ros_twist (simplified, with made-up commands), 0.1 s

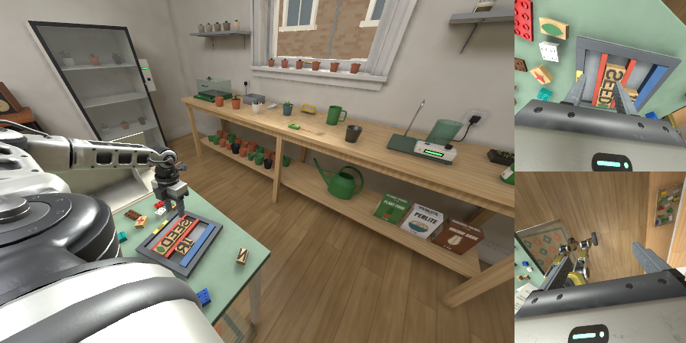R 312 -345 1241, 0 0 -100, 0 -100 0, 110. L 234 544 901, -14 -4 -99, 27 -96 1, 49. Base. Head 40 36. Camera 107 56 1373, 62 52 -59, 64 -77 0

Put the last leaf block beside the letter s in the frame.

right_twist: {linear: {x: 0.000, y: 0.000, z: 0.000}, angular: {x: 0.00, y: 0.00, z: 0.00}}
right_gripper: {position: 0.110}
left_twist: {linear: {x: 0.054, y: 0.223, z: -0.010}, angular: {x: 0.08, y: -0.29, z: -0.07}}
left_gripper: {position: 0.049}
cmd_vel: {linear: {x: 0.000, y: 0.000}, angular: {z: 0.00}}
head: {pan: 0.00, tilt: 0.00}
